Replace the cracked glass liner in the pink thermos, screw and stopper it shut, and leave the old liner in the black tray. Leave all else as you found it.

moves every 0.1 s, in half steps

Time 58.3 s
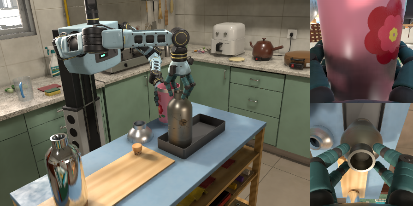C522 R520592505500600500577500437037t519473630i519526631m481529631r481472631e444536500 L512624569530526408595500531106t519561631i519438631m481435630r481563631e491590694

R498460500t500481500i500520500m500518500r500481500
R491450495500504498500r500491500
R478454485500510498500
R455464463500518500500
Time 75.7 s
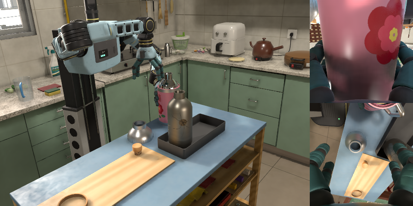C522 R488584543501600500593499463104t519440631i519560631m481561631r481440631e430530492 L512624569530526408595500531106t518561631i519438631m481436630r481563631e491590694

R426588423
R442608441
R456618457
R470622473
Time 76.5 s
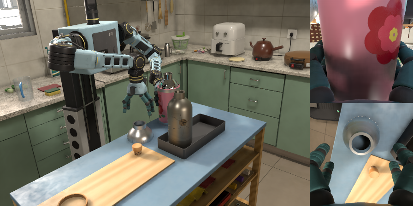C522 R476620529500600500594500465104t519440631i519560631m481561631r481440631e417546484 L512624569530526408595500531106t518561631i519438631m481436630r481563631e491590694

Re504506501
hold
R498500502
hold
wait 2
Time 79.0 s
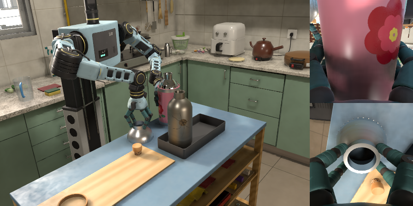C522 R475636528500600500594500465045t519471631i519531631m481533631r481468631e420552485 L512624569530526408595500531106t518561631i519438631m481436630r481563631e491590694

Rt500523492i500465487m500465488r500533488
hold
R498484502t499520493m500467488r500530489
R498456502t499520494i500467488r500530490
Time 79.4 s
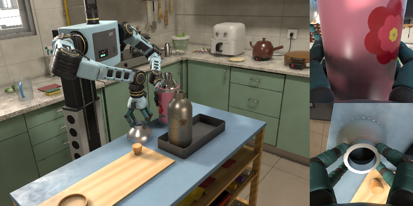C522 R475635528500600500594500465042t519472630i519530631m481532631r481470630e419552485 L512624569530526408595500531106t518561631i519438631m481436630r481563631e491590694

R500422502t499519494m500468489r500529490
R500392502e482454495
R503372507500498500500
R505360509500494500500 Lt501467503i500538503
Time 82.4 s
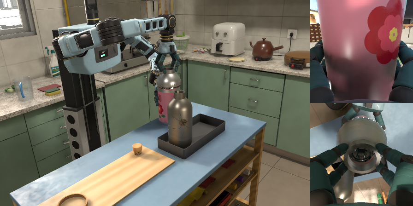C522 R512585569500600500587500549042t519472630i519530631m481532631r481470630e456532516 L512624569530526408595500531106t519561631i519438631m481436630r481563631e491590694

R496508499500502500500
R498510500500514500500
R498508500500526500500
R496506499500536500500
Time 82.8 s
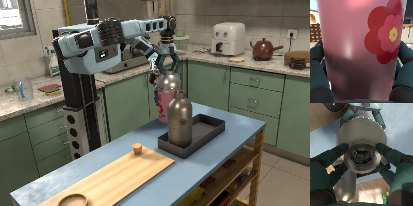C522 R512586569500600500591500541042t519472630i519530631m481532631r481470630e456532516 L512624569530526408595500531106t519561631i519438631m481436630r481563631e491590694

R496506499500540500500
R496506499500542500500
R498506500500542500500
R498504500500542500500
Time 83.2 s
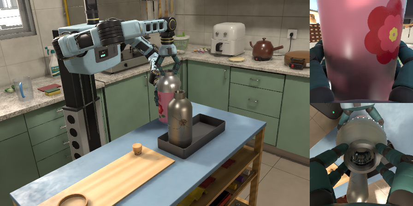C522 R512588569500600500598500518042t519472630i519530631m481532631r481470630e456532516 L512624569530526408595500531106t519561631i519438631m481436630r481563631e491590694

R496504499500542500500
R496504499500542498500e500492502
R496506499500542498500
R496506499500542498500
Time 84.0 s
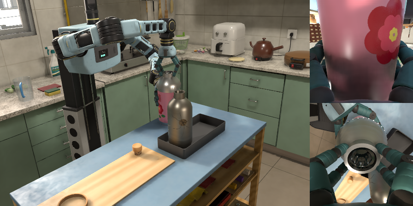C522 R512589569501600500598499478042t519472630i519530631m481532631r481470630e456531516 L512624569530526408595500531106t519561631i519438631m481436630r481563631e491590694

hold
hold
R498502498500542500500
R496502497500584500500
R496502497500618500500
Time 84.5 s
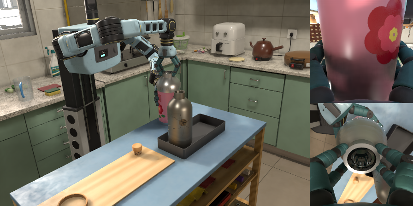C522 R512589569500600500592499461042t519472630i519530630m481531631r481470630e456530517 L512624569530526408595500531106t519561631i519438631m481436630r481563631e491590694

R496502497502630500500t499520494i501468488m501468489r501530490e497482506
R496502497502632500500
R496502497500632500500
R496502497500632500500
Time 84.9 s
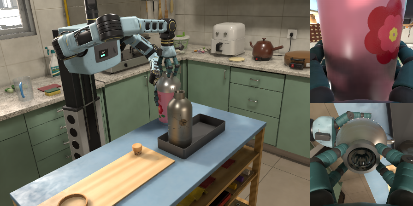C522 R512589569500600500541500409042t519472630i519530630m481531631r481470631e455527518 L512624569530526408595500531106t519561631i519438631m481436630r481563631e491590694

R496502497500632500500
R494502497500632500500i501467488m501468489r501530490
R494502499500632500500e495478509
R494502499500632500500
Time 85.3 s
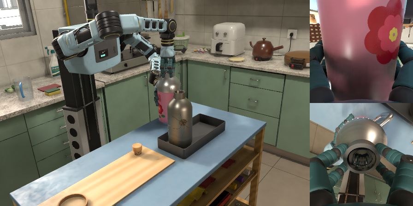C522 R512589569500600500467500406042t519472630i519530630m481531631r481470631e455525519 L512624569530526408595500531106t519561631i519438631m481436630r481563631e491590694

R494502499500632500500
R496502499500632500500
R496502499500632500500
R496502499500632500500i501467488m501468489r501530490e496474516
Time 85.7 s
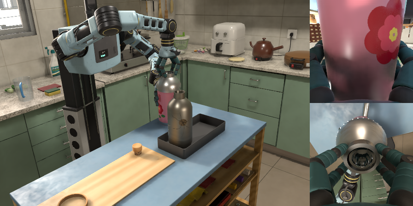C522 R512589569500600500411500454042t519472630i519530630m481531631r481470631e454521520 L512624569530526408595500531106t519561631i519438631m481436630r481563631e491590694

R496502501500632498500i501467488m501468489r501530490
R496502501500632500500i501467488m501468489r501530490
R496502501500632500500i501467488m501468489r501530490 Lt499467503i501538503m501548503r501466504
R496502499500632500500i501468488m501468489r501530490
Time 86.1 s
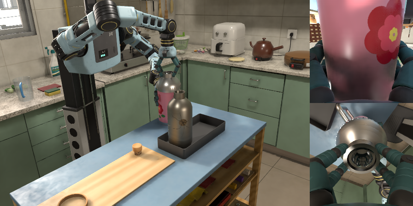C522 R512590569500600500404500528042t519472630i519530630m481531631r481470631e453516523 L512624569530526408595500531106t519561631i519438631m481436630r481563631e491590694

R496502499500632500500i501468488m501468489r501530490
R498502502500632500500i501468488m501468489r501530490
R498502502500632500500i501467488m501468489r501530490e494472529
R498502502500632500500i501467488m501468489r501530490
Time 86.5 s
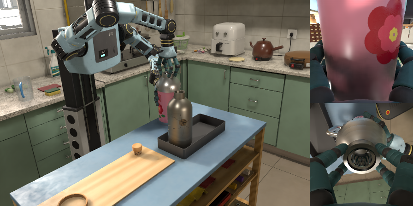C522 R512590569500600500450500586042t519472630i519530630m481531631r481470631e451512526 L512624569530526408595500531106t518561631i519438631m481436630r481563631e491590694

R498502500500632500500i501467488m501468489r501530490
R498502500500632500500i501468488m501468489r501530490
R498502500500624500500i501467488m501468489r501530490
R498502500500590500500i501467488m501468489r501530490
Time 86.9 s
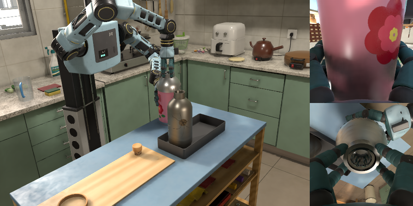C522 R512590569500600500522500597042t519472630i519530630m481531631r481470631e450507532 L512624569530526408595500531106t518561631i519438631m481436630r481563631e491590694

Ri501467488m501468489r501530490
Ri501467488m501468489r501530490
Ri501467488m501468489r501530490
Ri501467488m501468489r501530490
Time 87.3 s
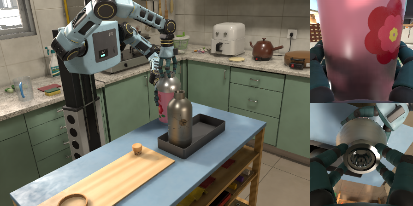C522 R512590569500600500542500591042t519472630i519530630m481531631r481470631e450506533 L512624569530526408595500531106t518561631i519438631m481436630r481563631e491590694

Ri501467488m501468489r501530490
R498498500i501467488m501468489r501530490
Ri501467488m501468489r501530490
Ri501467488m501468489r501530490
Ri501467488m501468489r501530490
Ri501467488m501468489r501530490
Ri501467488m501468489r501530490
Ri501467488m501468489r501530490
Ri501467488m501468489r501530490
Rt500514497i501476493m501477493r501522494
R496500499t500504499i500493499m500493499r500507499
R496502497500498500500t500499500i500501500m500501500r500499500
R496502497500496500500t500497500i500503500m500503500r500497500
R496502497500486500500t500495500i500505500m500505500r500495500
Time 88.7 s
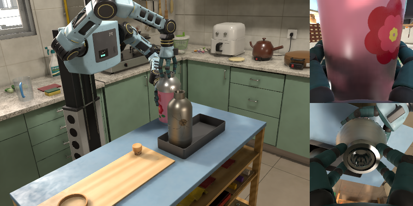C522 R512590569500600500541500591047t519469630i519532631m481533631r481467631e450506533 L512624569530526408595500531106t518561631i519438631m481436630r481563631e491590694

R498502500500446500500t499486500i500513500m500513500r500488500
R498500500500404500500i500513500
R496500499500372500500t500492500i500508500m500506500r500493500
R496498499500360500500t500499500i500502500r500498500
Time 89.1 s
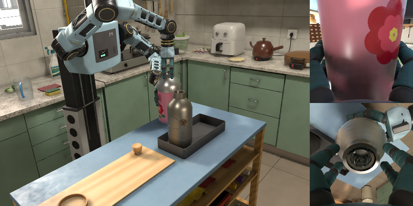C522 R512590569500600500499500600071t518456630i519544631m481544631r481457631e451509530 L512624569530526408595500531106t518561631i519438631m481436630r481563631e491590694

R496500499500358500500
R496500499500356500500
R496500499500356500500
R496498499500356500500
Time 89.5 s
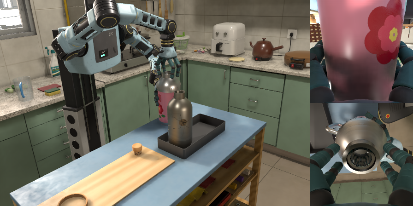C522 R512590569499600500426500567070t519457631i519544631m481544631r481457631e452515525 L512624569530526408595500531106t518561631i519438631m481436630r481563631e491590694

R498498500500356498500e507526481
R498498500500356498500
R496500497500356500500
R496500497500356500500
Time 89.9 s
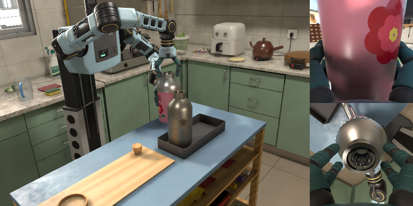C522 R512590569500600500400500490070t519457631i519544631m481544631r481457631e453519521 L512624569530526408595500531106t518561631i519438631m481436630r481563631e491590694

R496500499500356500500
R496500499500356500500
R496498499500356500500e503522490
R496498499500356500500
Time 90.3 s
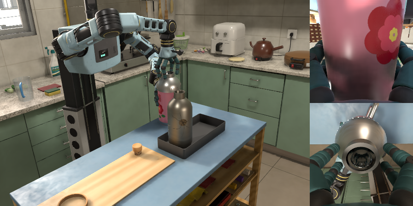C522 R512590569500600500440499420070t519457631i519544631m481544631r481457631e454524519 L512624569530526408595500531106t518561631i519438631m481436630r481563631e491590694

R498500500500356500500
R498500500500356500500
R498500498500356500500
R496498499502356500500
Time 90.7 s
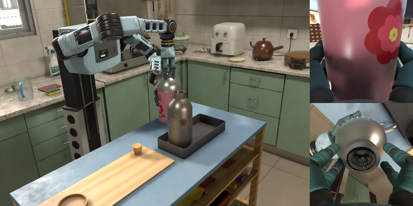C522 R512590569500600499519499402070t519457631i519544631m481544631r481457631e455527518 L512624569530526408595500531106t518561631i519438631m481436630r481563631e491590694

R496500499502356500500e503518492
R496498499500356500500
R496500499500354500500
R496498499500366500500
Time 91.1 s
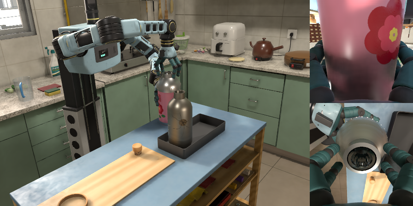C522 R512590569500600500585500448070t519457631i519544631m481544631r481457631e456530517 L512624569530526408595500531106t518561631i519438631m481436630r481563631e491590694

R498500500500406500500
R498500500500450500500
hold
R496498499
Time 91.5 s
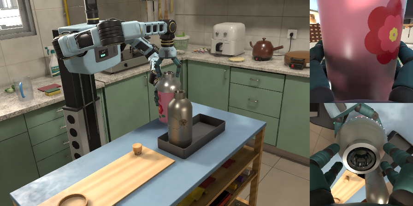C522 R512590569500600500599500486070t519457631i519544631m481544631r481457631e456532516 L512624569530526408595500531106t518561631i519438631m481436630r481563631e491590694

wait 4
R496500497
hold
hold
hold
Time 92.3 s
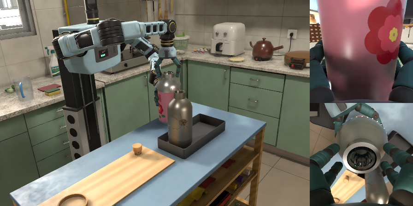C522 R512590568500600500599500487070t519457631i519544631m481544631r481457631e456532516 L512624569530526408595500531106t518561631i519438631m481436630r481563631e491590694

R496496499500502500500t500508500i500492500m500492500r500508500
R498492502t500513500i500487500m500487500r500513500
R498492502500504500500t500513500i500488500m500488500r500512500
R498494502500504500500t500501500i500496500m500496500r500503500
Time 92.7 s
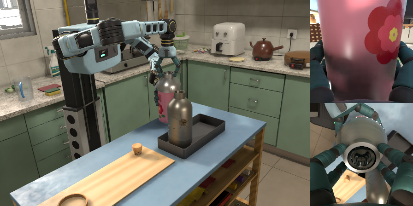C522 R512590569500600500599500486050t519468631i519534631m481534631r481466631e456532516 L512624569530526408595500531106t518561631i519438631m481436630r481563631e491590694

R498498500500504498500t500506499i500489498m500490498r500510498
R496498499500512498500t500516496i500475494m500476494r500523494
R496498499500548498500t500524493i500464487m500464487r500536487
R496498499500590500500m500466488e497488504
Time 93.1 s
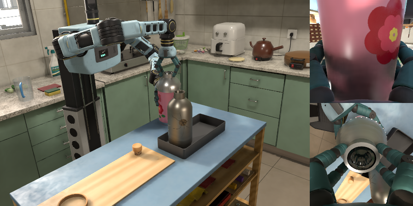C522 R512590569500600500596500471045t519470630i519531631m481531631r481470631e456532516 L512624569530526408595500531106t518561631i519438631m481436630r481563631e491590694

R496498499500622500500
R496498499500636500500
R496498499500640500500
R496498497500640498500e497478508
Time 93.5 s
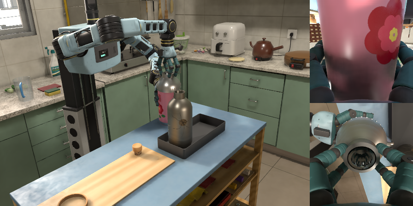C522 R512590569500600500549500413044t519471630i519531631m481531631r481470631e455529517 L512624569530526408595500531106t518561631i519438631m481436630r481563631e491590694

R496498497500640498500
R496498497500640498500
R496498499502640500500
R496498499500640500500
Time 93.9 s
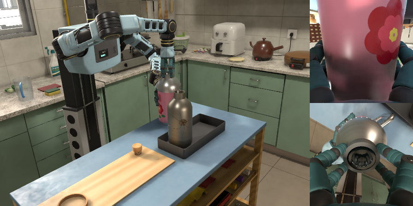C522 R512590569500600500471500404044t519471630i519531631m481530631r481470631e455526518 L512624569530526408595500531106t518561631i519438631m481436630r481563631e491590694

R496498499500640500500e496476512
R496498499500640500500
R496498499500640498500
R496498499500640500500
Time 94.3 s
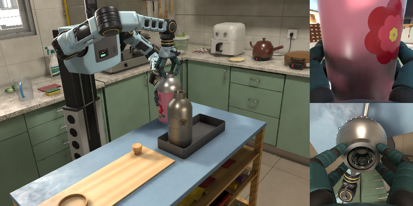C522 R512590569500600500416500446044t519471630i519531631m481530631r481470631e454522520 L512624569530526408595500531106t518561631i519438631m481436630r481563631e491590694

R496498499500640500500e495472519
R496498499500640500500
R496498499500640500500
R496498499500640500500
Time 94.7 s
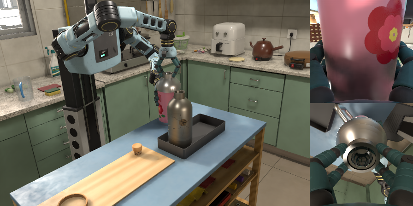C522 R512590569500600500405500533044t519471630i519531631m481530631r481470631e453517523 L512624569530526408595500531106t518561631i519438631m481436630r481563631e491590694

R496498499500640500500
R496498499498634500500
R496498499498610500500
R496498499500582500500
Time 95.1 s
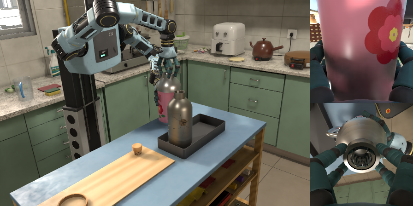C522 R512590569500600500450500587044t519470630i519531631m481530631r481470631e452513526 L512624569530526408595500531106t518561631i519438631m481436630r481563631e491590694

R496498499500562500500
R496498499500552500500
R496498499500550500500
R496498499500548500500
